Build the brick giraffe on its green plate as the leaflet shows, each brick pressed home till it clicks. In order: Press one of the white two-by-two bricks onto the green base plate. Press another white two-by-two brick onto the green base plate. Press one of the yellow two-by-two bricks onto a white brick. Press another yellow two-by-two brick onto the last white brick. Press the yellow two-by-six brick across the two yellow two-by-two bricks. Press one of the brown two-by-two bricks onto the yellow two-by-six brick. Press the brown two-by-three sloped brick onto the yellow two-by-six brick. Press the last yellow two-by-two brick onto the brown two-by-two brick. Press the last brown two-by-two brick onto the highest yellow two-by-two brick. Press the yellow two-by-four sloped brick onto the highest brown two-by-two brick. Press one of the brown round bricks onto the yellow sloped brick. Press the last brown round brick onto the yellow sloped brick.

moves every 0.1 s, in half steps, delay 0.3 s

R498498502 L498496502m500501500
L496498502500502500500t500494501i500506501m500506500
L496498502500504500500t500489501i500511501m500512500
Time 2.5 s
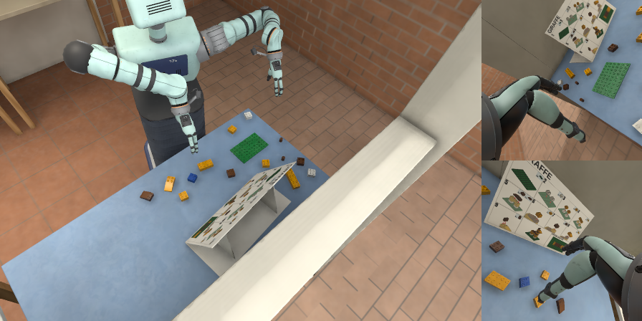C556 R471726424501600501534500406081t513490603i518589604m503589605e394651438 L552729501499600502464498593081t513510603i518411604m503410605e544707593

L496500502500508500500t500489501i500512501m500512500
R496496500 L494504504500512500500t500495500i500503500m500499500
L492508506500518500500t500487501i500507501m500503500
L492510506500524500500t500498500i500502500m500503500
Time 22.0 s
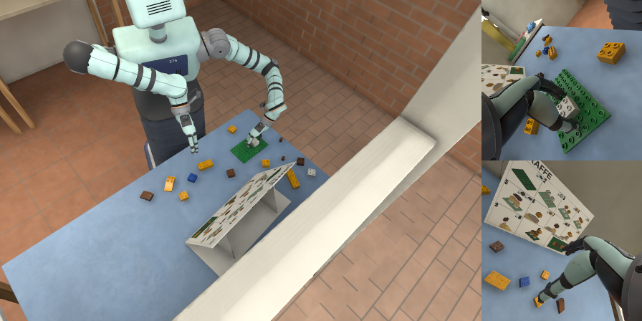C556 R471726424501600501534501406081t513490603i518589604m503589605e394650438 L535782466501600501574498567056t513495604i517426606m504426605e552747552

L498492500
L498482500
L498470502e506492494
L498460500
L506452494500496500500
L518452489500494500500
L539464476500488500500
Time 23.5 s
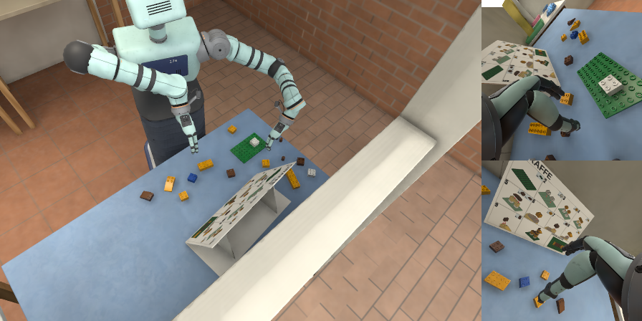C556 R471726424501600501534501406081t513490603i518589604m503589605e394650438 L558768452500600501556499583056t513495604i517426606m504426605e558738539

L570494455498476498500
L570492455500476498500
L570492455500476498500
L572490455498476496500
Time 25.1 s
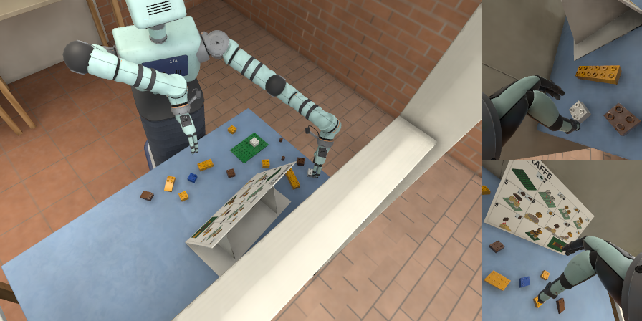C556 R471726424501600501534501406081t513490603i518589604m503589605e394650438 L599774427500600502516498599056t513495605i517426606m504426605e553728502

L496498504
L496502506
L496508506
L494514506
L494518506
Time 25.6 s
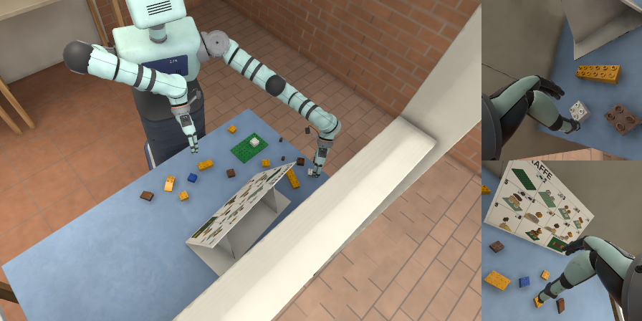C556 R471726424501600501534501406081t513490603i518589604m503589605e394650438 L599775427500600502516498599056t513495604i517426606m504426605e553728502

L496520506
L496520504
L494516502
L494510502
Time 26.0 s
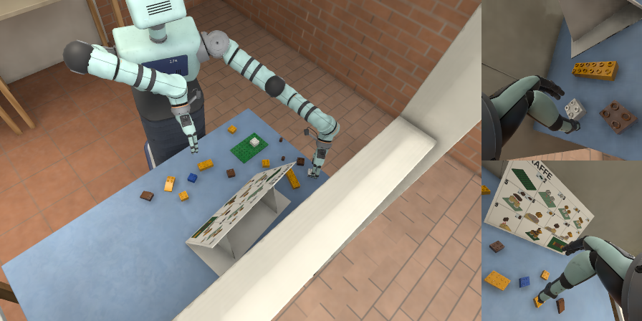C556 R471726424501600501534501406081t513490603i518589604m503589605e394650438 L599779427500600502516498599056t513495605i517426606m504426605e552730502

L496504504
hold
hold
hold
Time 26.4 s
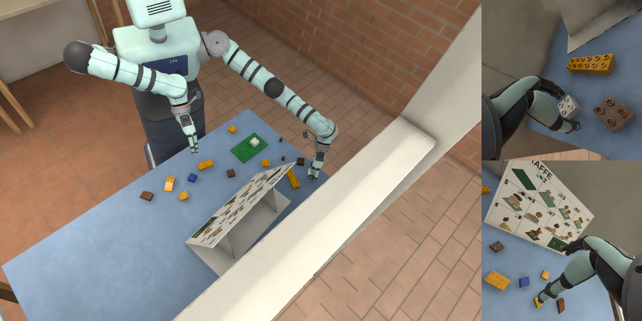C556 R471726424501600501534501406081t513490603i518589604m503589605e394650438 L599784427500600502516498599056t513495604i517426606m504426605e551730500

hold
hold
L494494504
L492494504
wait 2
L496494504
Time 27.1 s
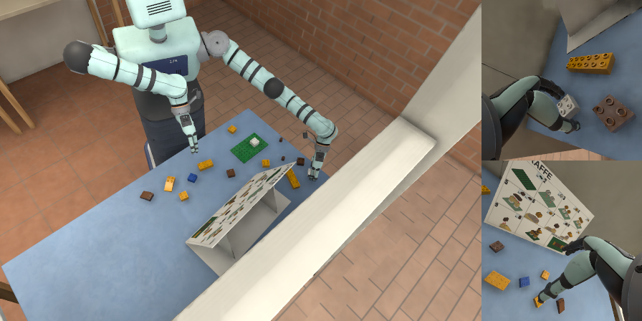C556 R471726424501600501534501406081t513490603i518589604m503589605e394650438 L599784427500600502516498599056t513495604i517426606m504426605e552731501

Lt500497500i501501500m500503500
Lt500494500i501503500m500505500
hold
Lt500495500i500503500m500505500
Lt500496500i500504500m500505500
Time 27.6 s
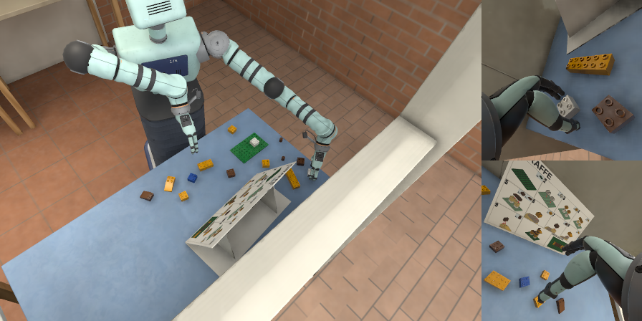C556 R471726424501600501534501406081t513490603i518589604m503589605e394650438 L598783427500600502516498599052t513493605i518427606m504429606e552731501

Lt500496500m500505500
Lt500496500i500504500m500505500
Lt500496500i500505500m500506500
Lt500496500i500505500m499506500
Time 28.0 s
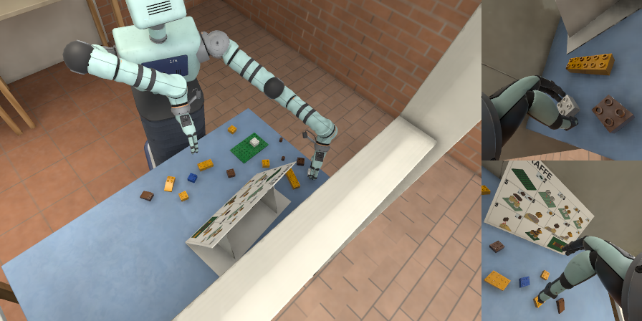C556 R471726424501600501534501406081t513490603i518589604m503589605e394650438 L598783428500600502516498599042t513487605i518432606m504435606e552731501

Lt500496500i500506500m499506500
Lt500496500i500506500m500506500
Lt500501500i500507500m500501500
Li500507500
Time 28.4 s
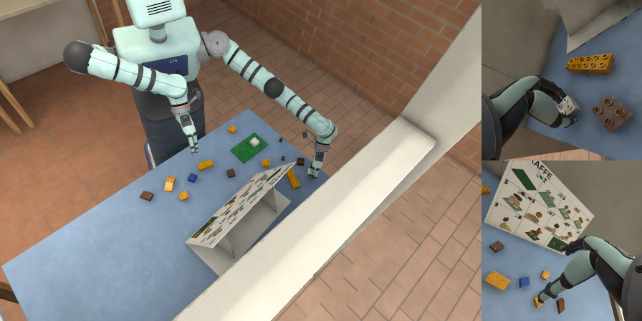C556 R471726424501600501534501406081t513490603i518589604m503589605e394650438 L598783427500600502516498599032t513483605i518437606m503441606e552731501

Lt500498499i500502499m500503499
Lt500489498i499504498m500505498
Lt501482497i499507498m500506498
Lt501480496i499510498m500506498
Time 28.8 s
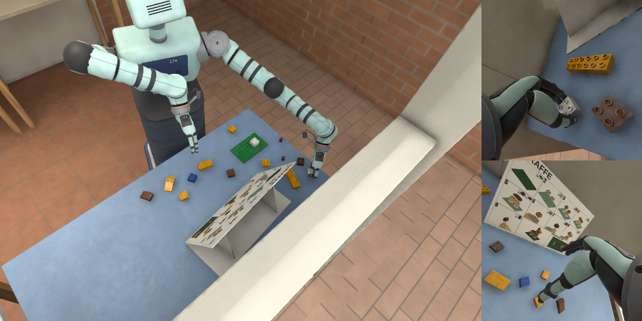C556 R471726424501600501534501406081t513490603i518589604m503589605e394650438 L598783427500600502516498599030t513485605i518443606m503443606e552731501

Lt501482496
L496488504i500511497m501507498
L496480504
L494468504
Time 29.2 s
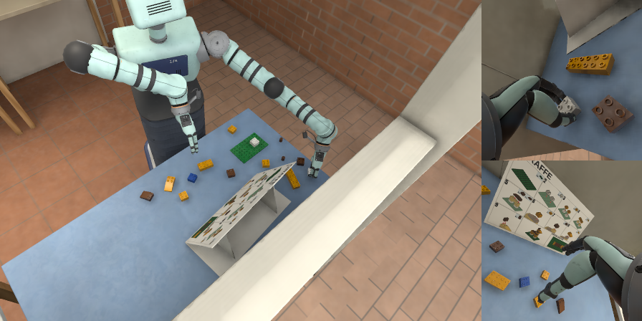C556 R471726424501600501534501406081t513490603i518589604m503589605e394650438 L598783427500600502516498599027t513482605i517443606m503443606e552731501

L494456504
L490446504500502500500
L482442507500504502500
L461454514500510502500
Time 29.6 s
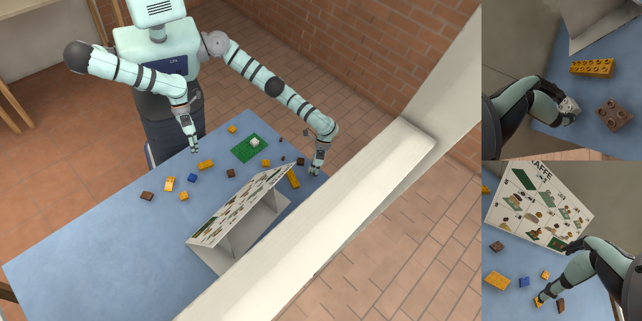C556 R471726424501600501534501406081t513490603i518589604m503589605e394650438 L598778428500600502516498599026t513482605i518443606m504443606e553731504

L441470524498516500500
L425484529498518500500
L417492533500520502500
L415496533502522502500
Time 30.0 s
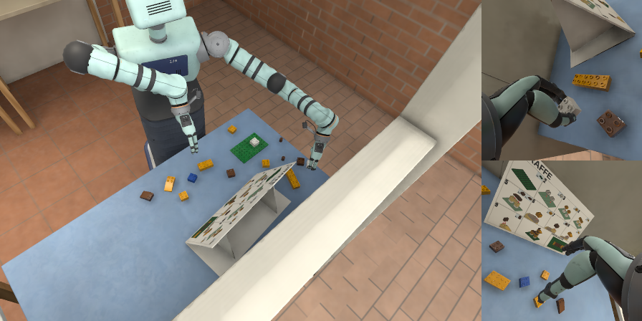C556 R471726424501600501534501406081t513490603i518589604m503589605e394650438 L591769430501600502523498597026t513482605i518443606m504443606e556733513

L417496533500522502500
L417496531500522502500
L415496531500524504500
L415496533500524504500
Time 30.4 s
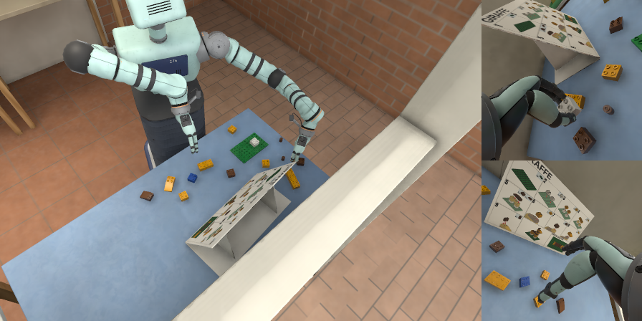C556 R471726424501600501534501406081t513490603i518589604m503589605e394650438 L573768437502600501537498593026t513482605i518443606m504443606e557738526

L415496533502522502500
L415496531502522502500
L415496531500522502500
L415496533500522502500
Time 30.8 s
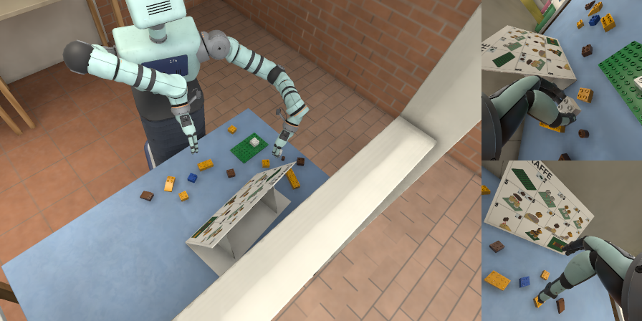C556 R471726424501600501534501406081t513490603i518589604m503589605e394650438 L554768444502600501552498585026t513482605i518443606m504443606e557739534

L417496533500522502500
L419498531500520502500
L425506529502518502500e492518502
L445520520502514502500
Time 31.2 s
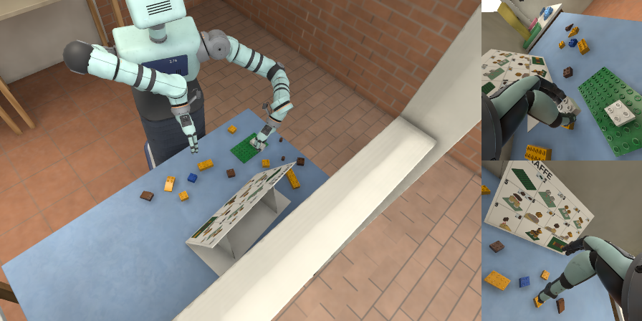C556 R471726424501600501534501406081t513490603i518589604m503589605e394650438 L536767451502600501566498575026t513482605i518443605m504443606e557740538

L466534511500510502500
L484540505
L494538502
L498528502
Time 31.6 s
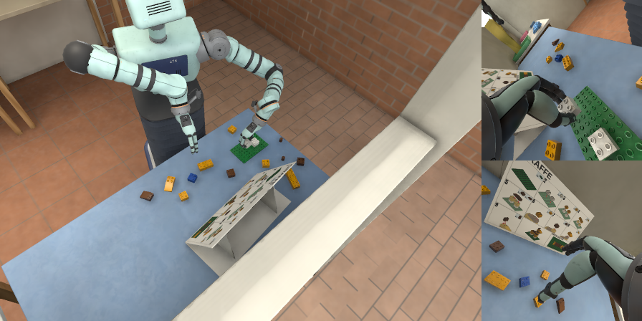C556 R471726424501600501534501406081t513490603i518589604m503589605e394651438 L524772455501600501573498568026t513482605i518443605m504443606e555745539

L498514502
L498504500
hold
hold
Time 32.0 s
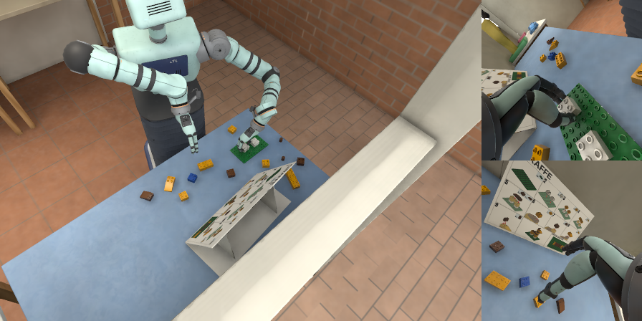C556 R471726424501600501534501406081t513490603i518589604m503589605e394651438 L523779455501600501574499568026t513482605i518443605m504443606e552749541

L498496502t502483496i500510497m500508497
hold
L500498502
L500498500
hold
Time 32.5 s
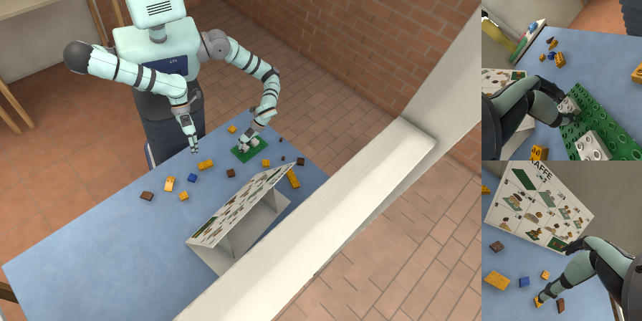C556 R471726424501600501534501406081t513490603i518589604m503589605e394651438 L523779455501600501574499568026t513482605i518443605m504444606e552749541

hold
L498498500500506498500
L498500498498510498500
L498500498498506498500
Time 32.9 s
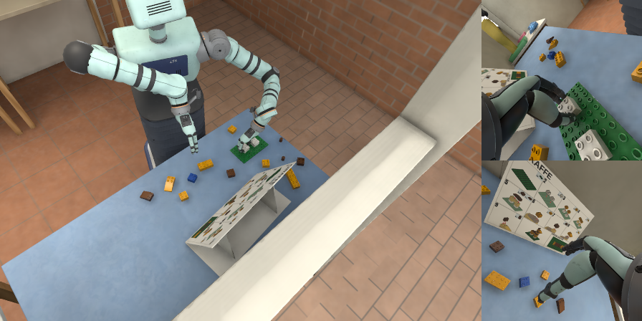C556 R471726424501600501534501406081t513490603i518589604m503589605e394651438 L523780455501600501574499568026t514482605i518443605m504444605e552749540

L498500500
hold
hold
hold
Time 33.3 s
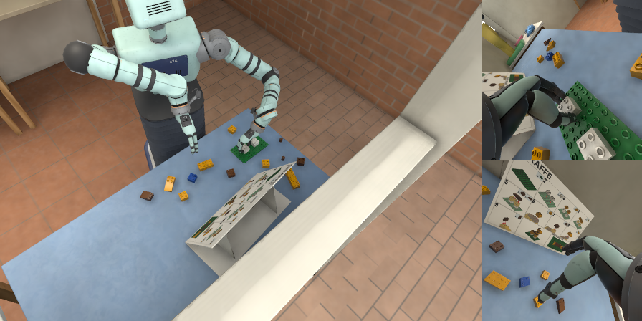C556 R471726424501600501534501406081t513490603i518589604m503589605e394651438 L524780454502600501577498564026t514482605i518443605m504444605e552749539

L498498502
hold
L498498502
L498500502
hold
L498500502
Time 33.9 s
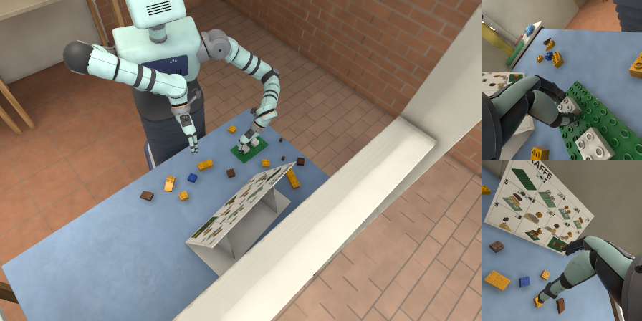C556 R471726424501600501534501406081t513490603i518589604m503589605e394651438 L524781454502600501577498564026t514482605i518443605m504444605e552749540

L498502500
L498502500
hold
hold
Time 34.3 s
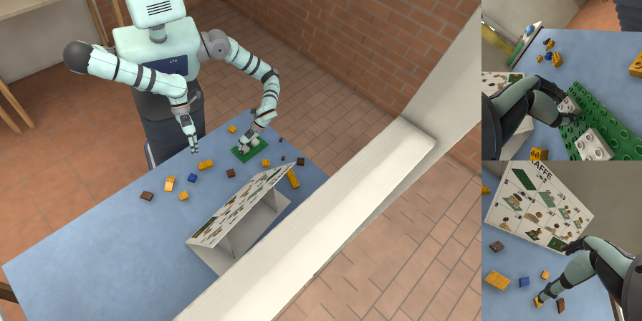C556 R471726424501600501534501406081t513490603i518589604m503589605e394651438 L523781455502600500577498564026t514482605i518443605m504444605e552750540

L498504502
L498506502
L498506502
L498508502
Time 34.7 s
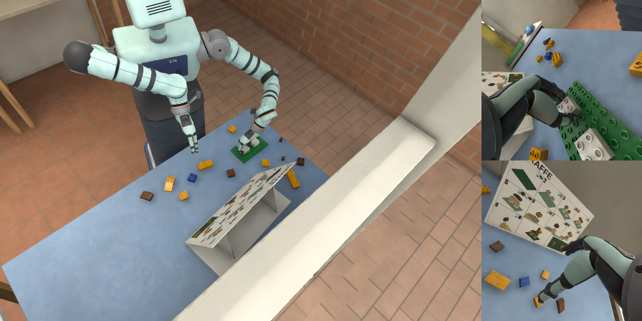C556 R471726424501600501534501406081t513490603i518589604m503589605e394651438 L523781455502600500577498564026t514482605i518444605m504444605e552750540

L498510500
L500510500
L498510502
L498512502
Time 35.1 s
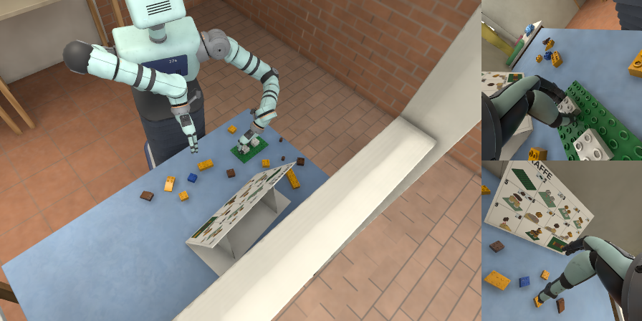C556 R471726424501600501534501406081t513490603i518589604m503589605e395651438 L523782454502600500577498564026t514483605i518444605m504444605e552750540

Li499508498m500506498
hold
hold
L500506502
L500502502
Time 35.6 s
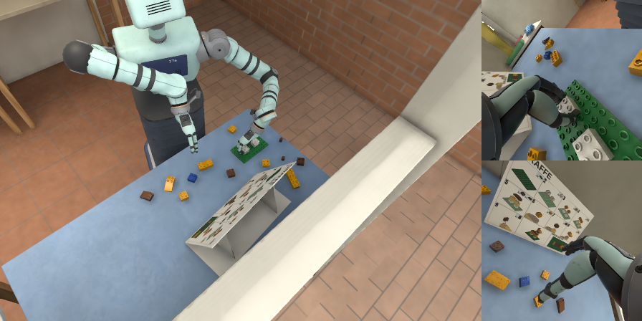C556 R470726424501600501534500406081t513490603i518589604m503589605e395651438 L523783454502600500577498564026t513483605i518444605m504445605e551751540

L500500502e494506498
L500498502
L500494502
L498492502
hold
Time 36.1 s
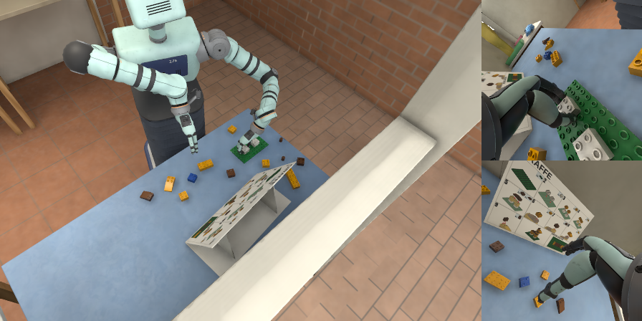C556 R471726424501600501534501406081t513490603i518589604m503589605e394651438 L523782455502600500577498564026t514483605i518444605m504444605e551751540

hold
hold
L498500502
L498502500
L498500500
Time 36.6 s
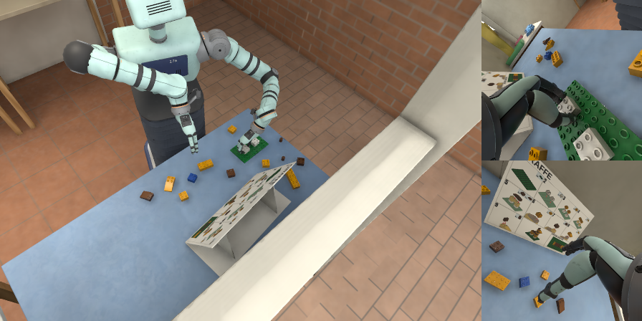C556 R471726424501600501534500406081t513490603i518589604m503589605e394650438 L523782455502600500577498564026t514483605i518443605m503444605e551750540

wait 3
Lt500486497i500507499m500505499
Lt500495500i500502500m500502500
Lt500501500i500499500m500499500
Lt500501500
Lt500502500i500498500m500498500
Lt500502500i500498500m500497500
Lt500505500i500493500m500493500
Lt500508500i500490500m500489500
